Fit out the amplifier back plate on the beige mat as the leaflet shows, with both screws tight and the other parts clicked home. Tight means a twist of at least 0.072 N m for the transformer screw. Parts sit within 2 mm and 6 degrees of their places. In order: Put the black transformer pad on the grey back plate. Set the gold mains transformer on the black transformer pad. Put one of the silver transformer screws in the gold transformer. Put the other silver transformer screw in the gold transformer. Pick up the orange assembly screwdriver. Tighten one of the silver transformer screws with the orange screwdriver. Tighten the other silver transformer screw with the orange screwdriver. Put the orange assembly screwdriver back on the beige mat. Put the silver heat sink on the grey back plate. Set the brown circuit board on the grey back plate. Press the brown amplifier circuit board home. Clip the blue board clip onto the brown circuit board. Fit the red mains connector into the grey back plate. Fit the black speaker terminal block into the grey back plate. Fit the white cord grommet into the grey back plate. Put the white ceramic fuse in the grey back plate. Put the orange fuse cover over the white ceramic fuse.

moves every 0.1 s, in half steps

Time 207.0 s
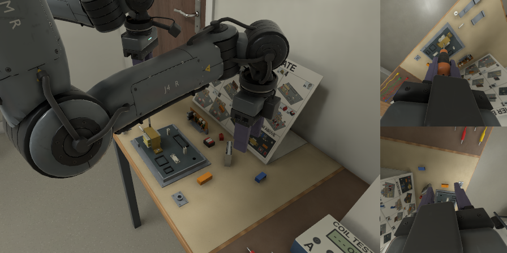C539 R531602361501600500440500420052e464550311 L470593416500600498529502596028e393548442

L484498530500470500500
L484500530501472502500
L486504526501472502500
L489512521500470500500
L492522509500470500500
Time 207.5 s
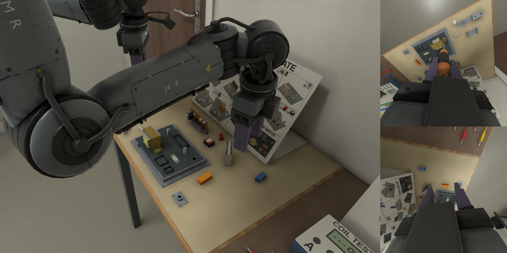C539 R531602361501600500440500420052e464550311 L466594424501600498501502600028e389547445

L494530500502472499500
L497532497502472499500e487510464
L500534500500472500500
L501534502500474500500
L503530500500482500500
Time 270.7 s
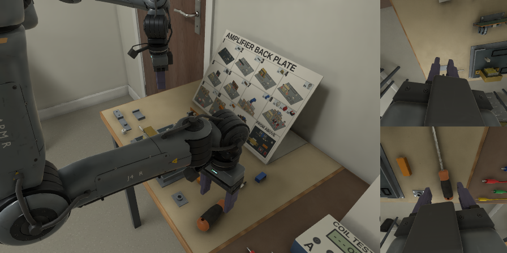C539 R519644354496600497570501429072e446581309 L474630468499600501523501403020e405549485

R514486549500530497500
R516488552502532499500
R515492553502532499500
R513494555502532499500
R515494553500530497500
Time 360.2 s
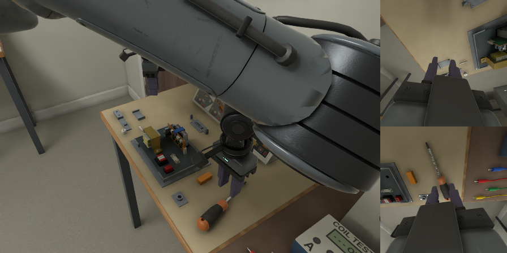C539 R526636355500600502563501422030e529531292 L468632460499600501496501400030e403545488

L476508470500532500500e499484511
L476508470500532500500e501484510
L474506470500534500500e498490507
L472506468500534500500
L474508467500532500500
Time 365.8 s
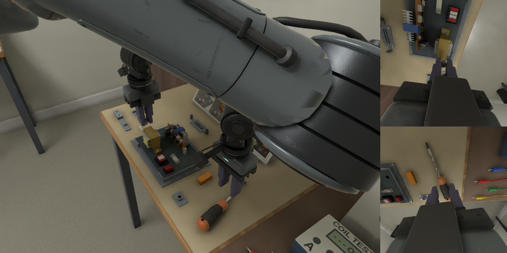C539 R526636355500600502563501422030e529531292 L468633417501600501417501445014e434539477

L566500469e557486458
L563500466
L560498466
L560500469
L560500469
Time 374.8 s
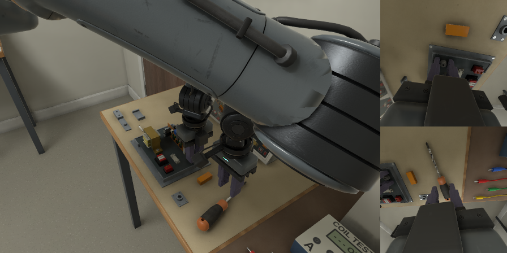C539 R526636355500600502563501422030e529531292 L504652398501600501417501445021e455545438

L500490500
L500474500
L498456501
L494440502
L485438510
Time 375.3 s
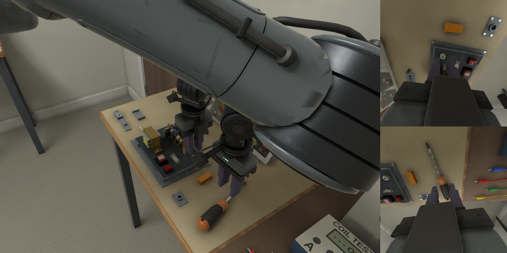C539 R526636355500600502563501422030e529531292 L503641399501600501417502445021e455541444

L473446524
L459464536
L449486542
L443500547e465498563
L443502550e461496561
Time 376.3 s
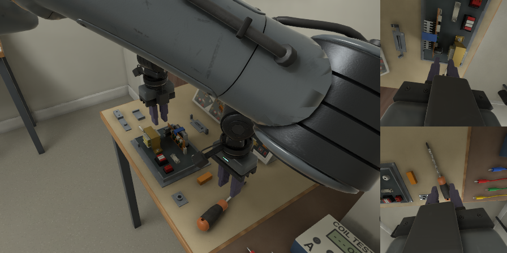C539 R526636355500600502563501422030e529531292 L475635423501600501417502444021e436538476

L445502546
L445504546
L444508549
L449520545e448492532
L458536537
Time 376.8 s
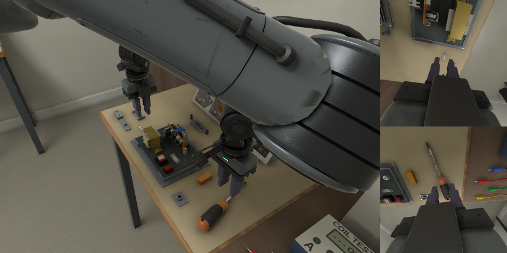C539 R526636355500600502563501422030e529531292 L460638436501600501417502444021e420536488

L471550525
L481562514
L490562506500498500500
L497550503
L500532503
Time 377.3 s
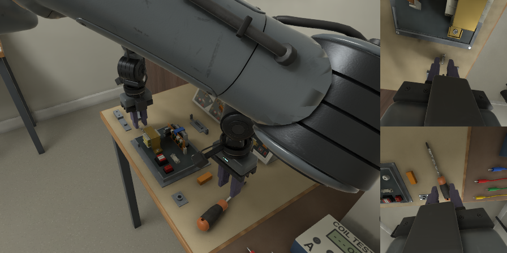C539 R526636355500600502563501422030e529531292 L456652438501600501418501443021e415542486

hold
hold
hold
hold
L502502499
L502504499
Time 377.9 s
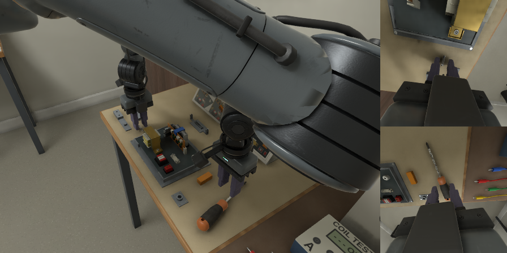C539 R526636355500600502563501422030e529531292 L456654439501600501418502443021e415543486

L503508497
L500510497
L500508497
L500506497
L500504500
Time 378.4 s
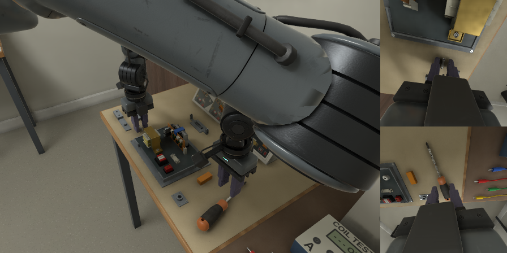C539 R526636355500600502563501422030e529531292 L457656438501600501418501443021e416544485

L500504500
hold
hold
L501500502
hold
hold
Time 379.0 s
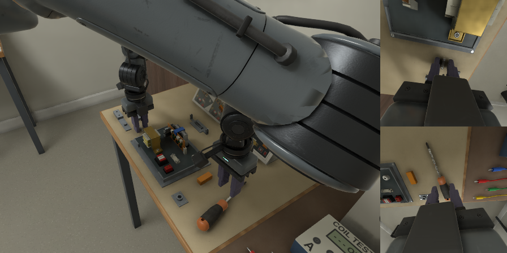C539 R526636355500600502563501422030e529531292 L457656438501600501418501443021e416544484

L498498501500500500496
hold
L500500503
hold
hold
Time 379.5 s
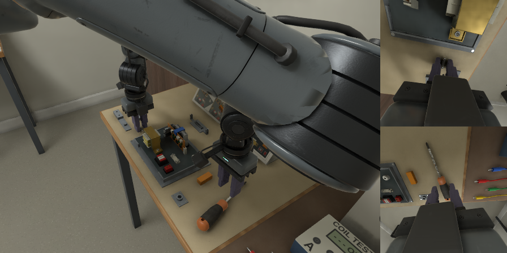C539 R526636355500600502563501422030e529531292 L457656438501600501418501443017e416544485

L500500500500500500496
hold
L500500500500500500496
hold
L500500500500500500497
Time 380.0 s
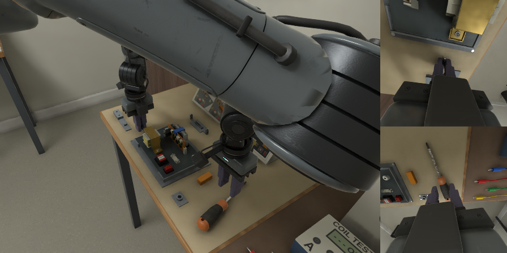C539 R526636355500600502563501422030e529531292 L457656439501600501418501443009e416544485

hold
hold
L499496498
L499492498500500500497
L498486501
L498478501e502484511
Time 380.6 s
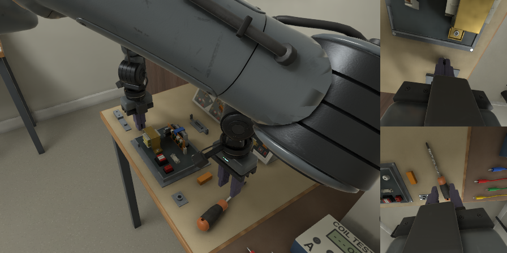C539 R526636355500600502563501422030e529531292 L457655438501600501418502443005e415543485

L497470500500500500506
L500468500
L500480500
L500492500
hold
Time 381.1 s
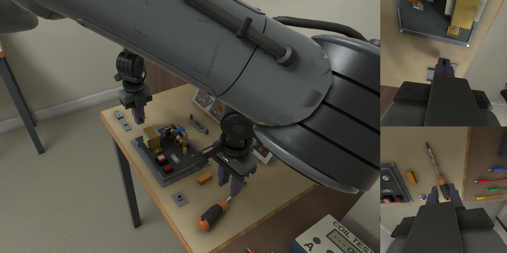C539 R526636355500600502563501422030e529531292 L456648438501600501418502443005e415540488

hold
hold
hold
L502486499
L506470498
L513460491
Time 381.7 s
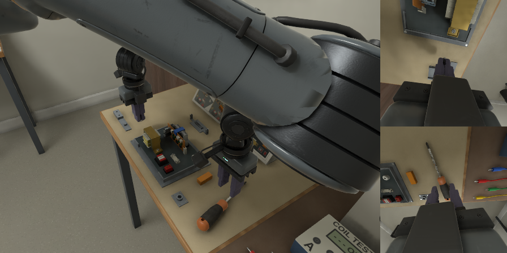C539 R526636355500600502563501422030e529531292 L457644438501600501418502443005e415538488

L518454479
L528456465
L533466455
L536480450
L539492450e553504464
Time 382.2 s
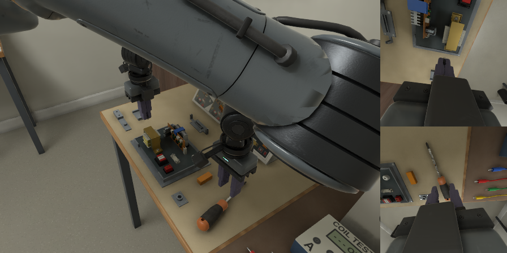C539 R526636355500600502563501422030e529531292 L465635427501600501418501443005e425538484

L539498453500502500500
L539500453
L536500450
L539500450
L541500453
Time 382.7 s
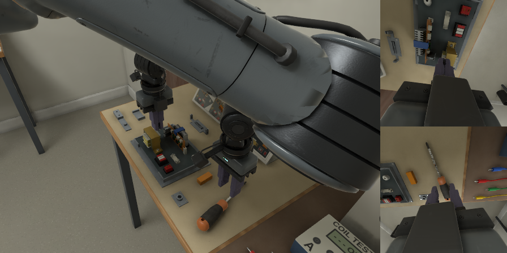C539 R526636355500600502563501422030e529531292 L477635413501600501417501444005e438540472

L540498454
L540498452500502500500
L542500450
L539510453
L531522460
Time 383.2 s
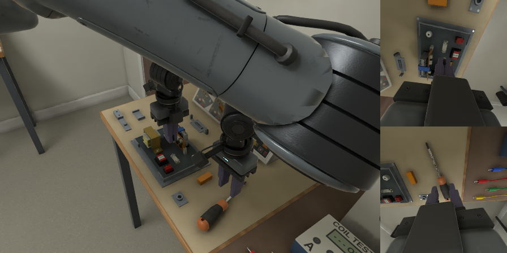C539 R526636355500600502563501422030e529531292 L488636400501600501417501445005e448542458

L520540472e515512460
L512552484e508514469
L503548495
L496534498
L497518500
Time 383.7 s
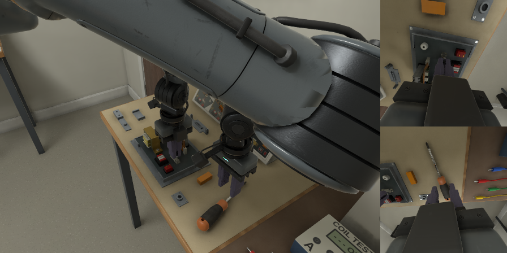C539 R526636355500600502563501422030e529531292 L489648397501600501417501445005e450546450

hold
hold
L500500500
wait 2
L500502500
L500504503
L500506503
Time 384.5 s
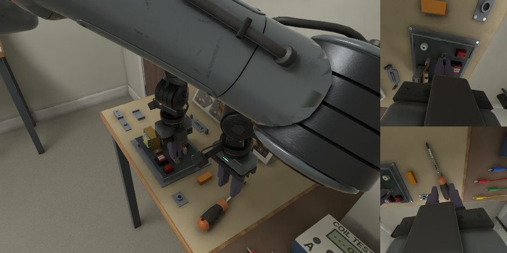C539 R526636355500600502563501422030e529531292 L489648397501600501417501445005e449546450

L498506501
L499506498
L500506500
L501504502
hold
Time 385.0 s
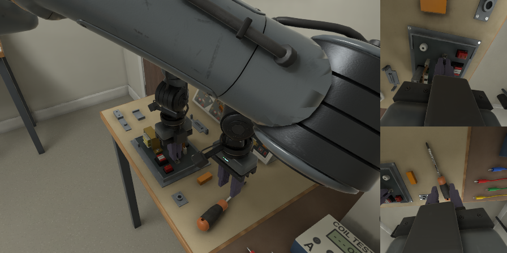C539 R526636355500600502563501422030e529531292 L489650398501600501417501445005e449547450

L500502500
hold
hold
L502500499
hold
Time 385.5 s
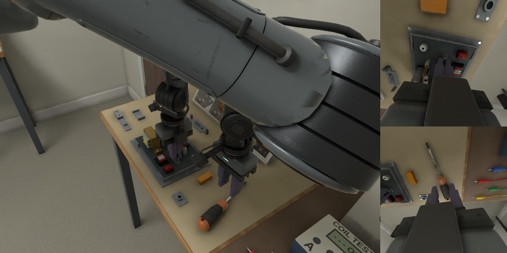C539 R526636355500600502563501422030e529531292 L490650398501600501417501445005e449547449

hold
hold
hold
L497502500
hold
hold
hold
L500502500
hold
L500500500
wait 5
L500500500500500500515
L500500500500500500507
hold
hold
hold
hold
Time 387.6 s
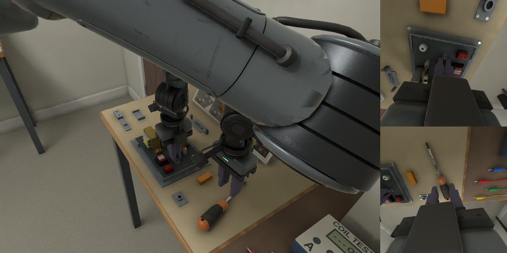C539 R526636355500600502563501422030e529531292 L489650397501600501417501445005e449547449

hold
hold
hold
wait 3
L500496500
L500490500
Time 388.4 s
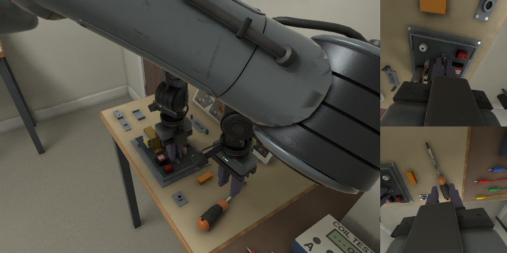C539 R526636355500600502563501422030e529531292 L489650397501600501417501445012e449547450

L500488500
L498492501
L500496500
hold
hold
L500500500500500500488
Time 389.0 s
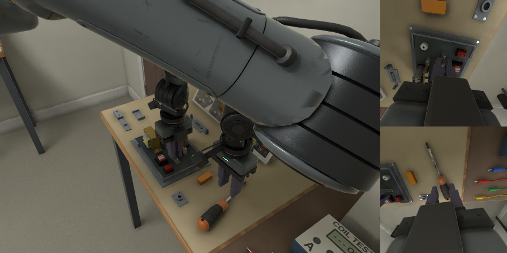C539 R526636355500600502563501422030e529531292 L489648397501600501417501445012e449546450

hold
hold
hold
hold
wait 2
L500502500
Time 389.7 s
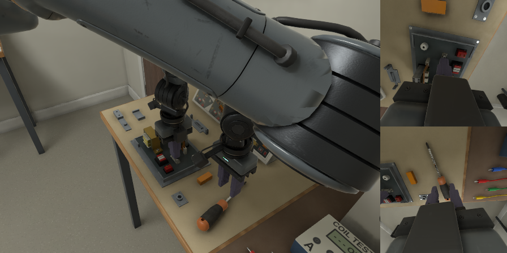C539 R526636355500600502563501422030e529531292 L489648397501600501417501445000e449546450

L500504500
L500504500
hold
L500502500
L501502502
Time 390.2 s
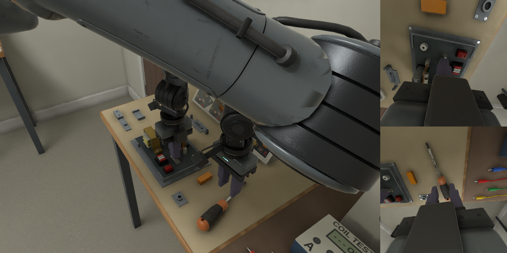C539 R526636355500600502563501422030e529531292 L489649398501600501417501445000e449546450

L501502502
L501502502
L500504500
hold
hold
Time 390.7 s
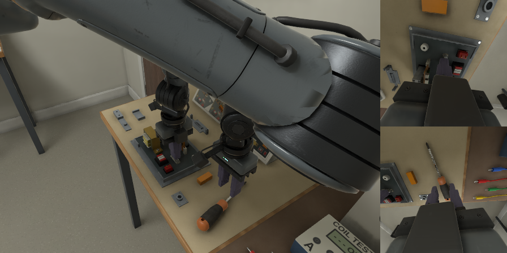C539 R526636355500600502563501422030e529531292 L490650398501600501417502445000e449547450

L499504498
hold
L499504498
L500506500
hold
L499504498
L499504498
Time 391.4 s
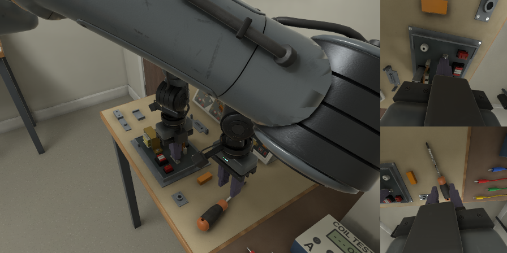C539 R526636355500600502563501422030e529531292 L490650398501600501417501445000e449547449

hold
L497506497
hold
hold
hold
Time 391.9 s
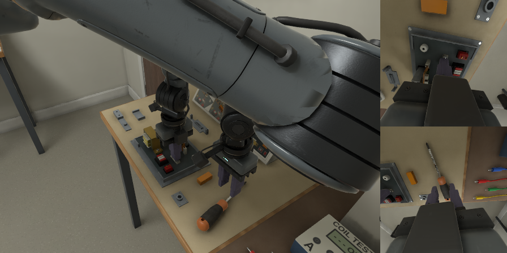C539 R526636355500600502563501422030e529531292 L490650398501600501417502445000e449547449

L497506497
hold
L496506498
hold
L497508500
L496510498
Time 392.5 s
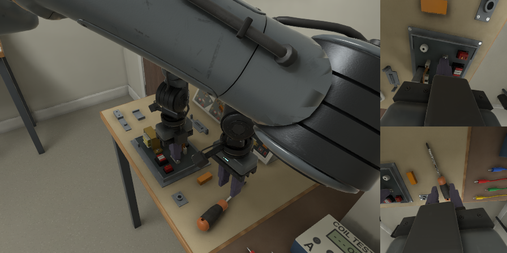C539 R526636355500600502563501422030e529531292 L490650398501600501417502445000e449547449

hold
L496510498
L496512498
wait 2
L497512500
hold
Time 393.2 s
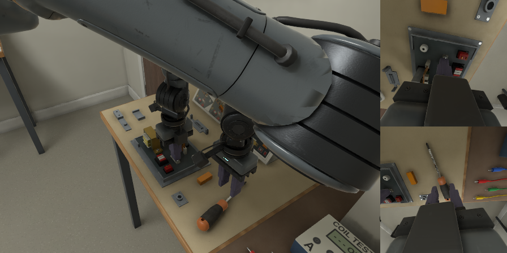C539 R526636355500600502563501422030e529531292 L490650398501600501417502445000e449547449

hold
L497496500
L496474498500500500514
L497446500500500500512
L495430507500500500540
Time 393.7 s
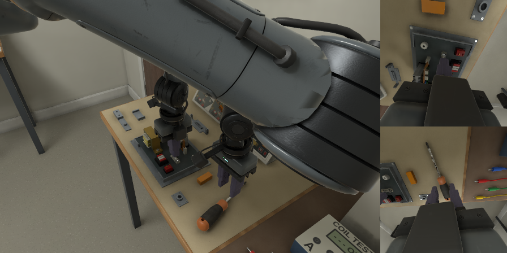C539 R526636355500600502563501422030e529531292 L489644397501600501417501445000e449545452

L486432523
L476440537500498500500e495460555
L473460545500486500500e492458555
L473480548500474500500e480476550
L470492548498468501500e471486549
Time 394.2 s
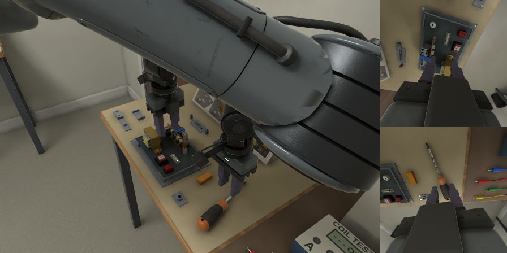C539 R526636355500600502563501422030e529531292 L483631407502600501423502436040e446537466

L468498552498466501500e474480547
L470498553501466502500e470482545
L468496552501468502500e463492543
L470496550500468500500
L472494553500468500500
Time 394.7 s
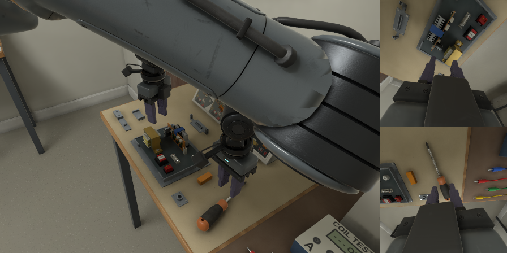C539 R526636355500600502563501422030e529531292 L475630421501600502447502415040e437533478

L472492553498468501500
L468494552498468501500
L467496550500468500500
L468496549500468500500
L468494549500468500500
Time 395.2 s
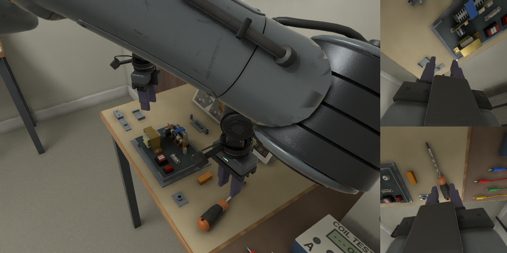C539 R526636355500600502563501422030e529531292 L466628436500600501476501403040e422532489

L470494550500468500500e453484528
L477496544500474500500
L484496533500482500500
L490498516500490500500
hold
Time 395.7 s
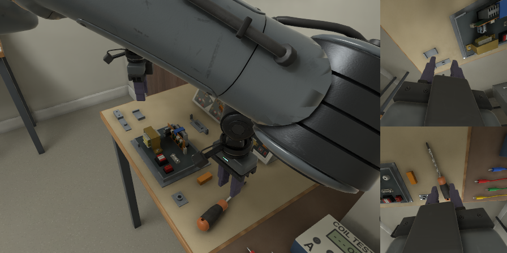C539 R526636355500600502563501422030e529531292 L461627446500600501497501400040e412529494

hold
hold
hold
R492504512
R486506526
